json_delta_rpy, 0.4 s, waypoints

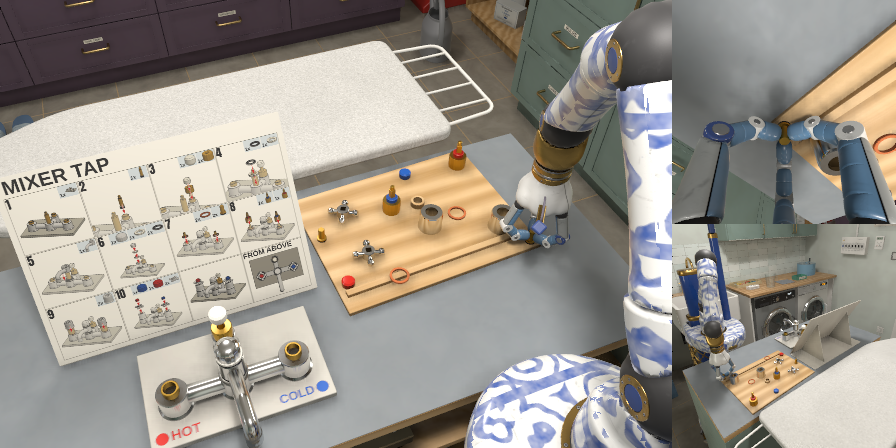R 454 -126 22, 0 0 -100, 94 34 0, 9, tips 0 -12 133, 11 6 133, -11 6 133. Base. Camera -121 432 853, 64 -22 -73, -35 -94 -3

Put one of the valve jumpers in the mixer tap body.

{"arm": {"position": {"x": 0.0, "y": 0.0, "z": -0.1}, "grip": 0.00, "thumb": {"thumb_x": 0.0, "thumb_y": 11.7, "thumb_z": -9.2}, "index": {"index_x": -16.0, "index_y": -9.2, "index_z": -13.7}, "middle": {"middle_x": 15.9, "middle_y": -9.5, "middle_z": -14.1}}}
